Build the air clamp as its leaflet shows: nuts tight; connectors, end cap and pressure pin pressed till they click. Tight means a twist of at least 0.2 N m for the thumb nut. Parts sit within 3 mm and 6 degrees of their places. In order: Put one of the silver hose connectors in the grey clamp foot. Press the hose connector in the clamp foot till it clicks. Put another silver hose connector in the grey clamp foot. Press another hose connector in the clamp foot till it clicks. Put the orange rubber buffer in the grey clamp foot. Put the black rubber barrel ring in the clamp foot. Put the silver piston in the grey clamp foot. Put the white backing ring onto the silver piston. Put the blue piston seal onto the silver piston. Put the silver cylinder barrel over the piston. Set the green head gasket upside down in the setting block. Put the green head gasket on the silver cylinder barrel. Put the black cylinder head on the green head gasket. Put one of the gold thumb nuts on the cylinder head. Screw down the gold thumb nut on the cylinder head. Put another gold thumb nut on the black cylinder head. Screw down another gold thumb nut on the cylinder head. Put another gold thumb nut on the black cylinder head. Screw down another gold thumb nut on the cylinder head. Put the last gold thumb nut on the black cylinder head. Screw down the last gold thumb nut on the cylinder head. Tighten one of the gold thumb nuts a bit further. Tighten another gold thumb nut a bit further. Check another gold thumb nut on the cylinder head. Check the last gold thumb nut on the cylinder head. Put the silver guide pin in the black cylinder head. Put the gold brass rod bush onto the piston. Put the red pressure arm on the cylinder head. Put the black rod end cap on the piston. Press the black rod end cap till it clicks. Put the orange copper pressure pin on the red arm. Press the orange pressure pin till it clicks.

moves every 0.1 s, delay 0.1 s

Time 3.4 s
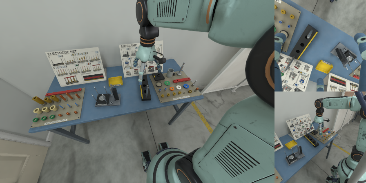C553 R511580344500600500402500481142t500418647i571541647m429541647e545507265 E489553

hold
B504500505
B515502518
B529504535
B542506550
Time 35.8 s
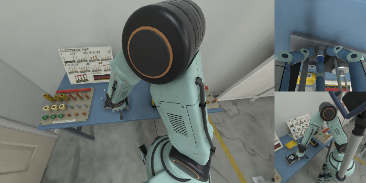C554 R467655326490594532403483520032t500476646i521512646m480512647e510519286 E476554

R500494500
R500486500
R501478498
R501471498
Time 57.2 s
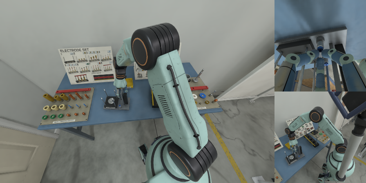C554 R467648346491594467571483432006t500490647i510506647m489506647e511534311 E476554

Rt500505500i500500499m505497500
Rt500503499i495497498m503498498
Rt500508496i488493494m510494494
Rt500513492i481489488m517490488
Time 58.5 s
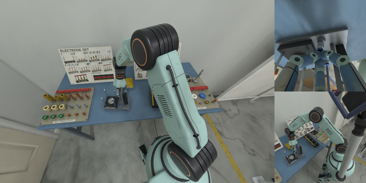C554 R467648346491594467571483432000t500495647i505504647m494504647e510535311 E476554

R500505500
R501505500
R502505499i480487485
R502505499
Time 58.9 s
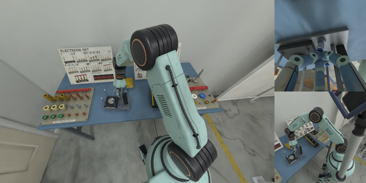C554 R466649346491594467571483432000t500494647i504504646m494503647e510535311 E476554

R502505499
R501506499
R501507499
R500508499
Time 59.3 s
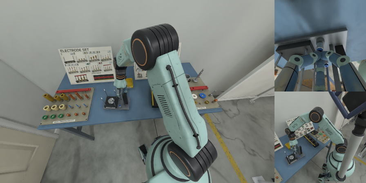C554 R467649346491594467571483432000t500495646i504504646m494504647e510535311 E476554

hold
hold
R500506500
hold
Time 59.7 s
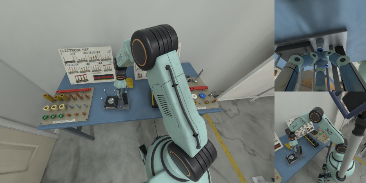C554 R467650346491594467571483432000t500495646i504504646m494504647e510535312 E476554

R499507500
R499509500
hold
R499510500
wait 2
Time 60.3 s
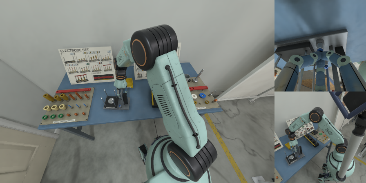C554 R467650346491594467571483432000t500496646i504505646m494504647e510536312 E476554

R500507499
R500504499
R500501499
R500499499
R500498500
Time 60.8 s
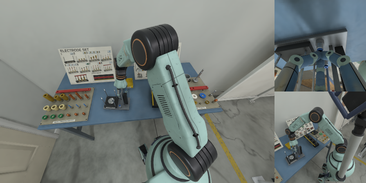C554 R468650346491594467571483432000t500495646i505504646m494504647e511535311 E476554

Rt500514492i482488487m518489487
Rt500515491i480487485m519488486
Rt500516490i479487484m520488485
Rt500516491i479487485
R500501500t500508494i487492490m512492490
R500502500t500493498i503501497m497501497
R500503500t500485500i514507500m487507500
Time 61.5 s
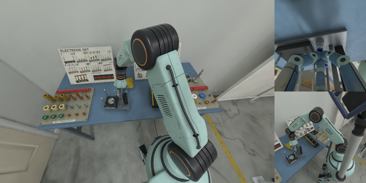C554 R468649346491594467571483432000t500494646i505504647m494504646e511535311 E476554

R499504501t500484501i515508501m486508501
R499505502t500488502m489507502
R500506502
R501506501
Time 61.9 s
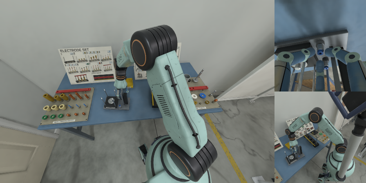C554 R467651346492594467571483432029t500477647i519511646m481511646e510536312 E476554

R500506500
R500506499
R500506499
R500505500
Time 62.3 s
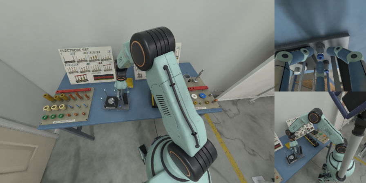C554 R467654346491594467571483432031t500476647i521512647m480512646e510537313 E476554

R500504500
hold
hold
hold
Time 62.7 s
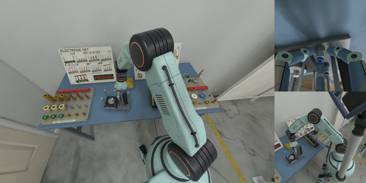C554 R468655346491594467571483432031t500476647i521512647m480512646e509538314 E476554

Rt500506500i496498500m504498500
hold
Rt500506500i496498500m504498500
Rt500506500i495497500m504497500
Rt500505500m504497500
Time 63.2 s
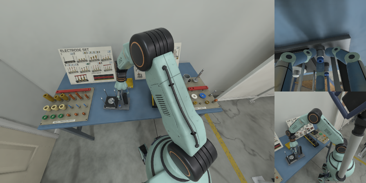C554 R467655346491594467571483432019t500484647i516509647m484509647e509538314 E476554

Rt500506500i495497500m504497500
R500500500t500500499i495497500m505498500
Ri499500500m505498500
Rt500506498i496498498m504498498
Rt500510496i492495495m507496495
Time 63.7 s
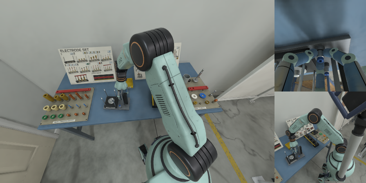C554 R468655346491594467571483432014t500485647i513508648m488507648e509538314 E476554

Rt500511496i490494494m509495494
Rt500508496i492495495m507495495
R500500500t500508497m507495496
Ri492494496
R500499500
R500498500
R501498500
hold
Rt500509496i490493494m509494495
Rt500510495i489493493m510494494
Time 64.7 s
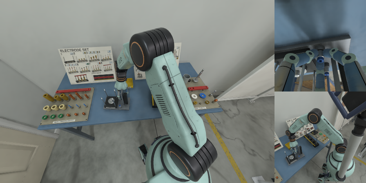C554 R468655346491594467571483432012t500487647i513507647m488507647e509538313 E476554

Ri489492493m511493494
hold
Rt500505498i494496497m505497497
R500499500t500500501i500501500m499500500
Rt500498500i502501500m498501500
Rt500496500i503502500m497502500
Rt500489499i509505500m491505500
Rt500490499i507504500m493505500
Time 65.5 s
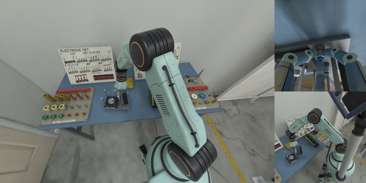C554 R467655346491594467571483432018t500483648i515509647m485508647e509538314 E476554

Rt500494499m495503500
hold
R500497500t500501500
R500492500
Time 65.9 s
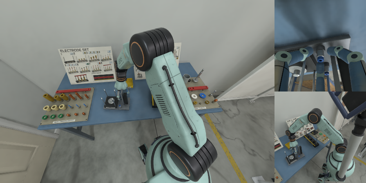C554 R467655346491594467571483432033t500475647i521513647m479512647e509538314 E476554

R500484501
R500477502
R500471503
R501464504
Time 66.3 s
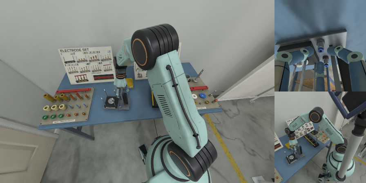C554 R467647347491594467571483432033t500476647i521513647m479512647e511535311 E476554

R501458504
R501454502
R500453500
R500453500499500500500
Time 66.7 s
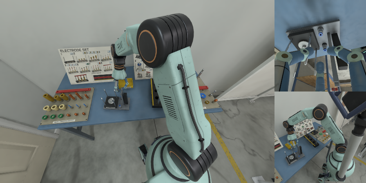C554 R468625348491594468571483432033t500476647i521513647m479512647e516527304 E476554

R500458501
R500468501
R500480501
hold
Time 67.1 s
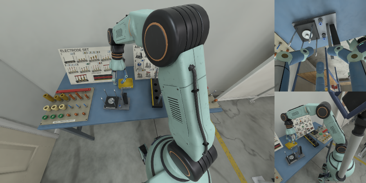C554 R468611349491594467571483432033t500476647i521513647m479512647e518524301 E476554

R500499500
hold
R500500500
R504500501501499500500t500489500i509505500m491505500
R512500504503497500500
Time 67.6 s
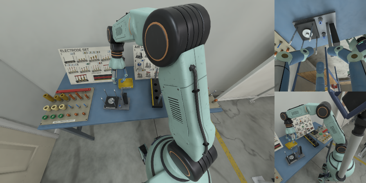C554 R468610349491594467571483432033t500476647i521513647m479512647e518523301 E476554

R524499507505494499500
R535499509507491499500
R542499509508489499500t500499500
R545498510509489498500m499501500
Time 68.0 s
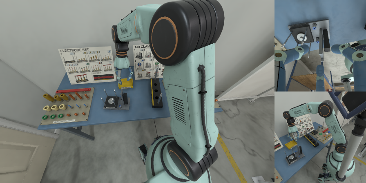C554 R478610352494596473577487437053t500465647i530517647m470517647e523520298 E476554

R546498509509489498500
R546499507508488499500
R546501505506489499500
R547502504505489500500
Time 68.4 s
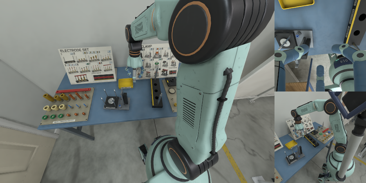C554 R498610356499599485586493450054t500465647i530518647m469518647e530515292 E476554

R546503503504490500500
R546503502503490500500
R547503502503490500500
R548503502503490500500
